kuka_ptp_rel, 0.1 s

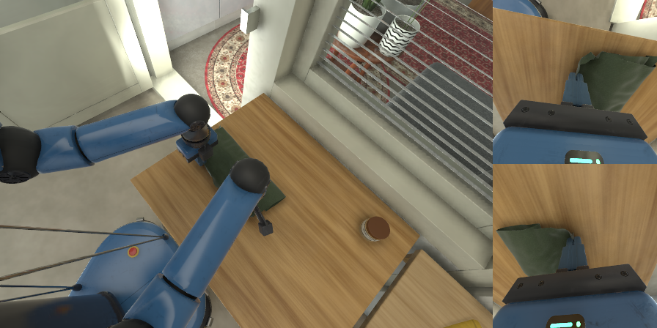R joints -18 5 90 0 -94 -71, 448 -93 24, 1 0 -100, -100 0 -1, 2. L joints -18 5 90 0 -94 -72, 450 95 23, 1 0 -100, 100 0 1, 2. Torso joints 732. Base. Camera 293 -200 679, 35 27 -90, 76 -65 9

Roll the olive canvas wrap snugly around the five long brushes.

R: PTP_REL {A1 -0.42, A2 -0.76, A3 2.33, A4 -0.71, A5 0.02, A6 0.32}
R: GRIP(0.0)
L: PTP_REL {A1 -0.37, A2 -0.97, A3 2.56, A4 -0.69, A5 0.13, A6 0.28}
L: GRIP(0.0)
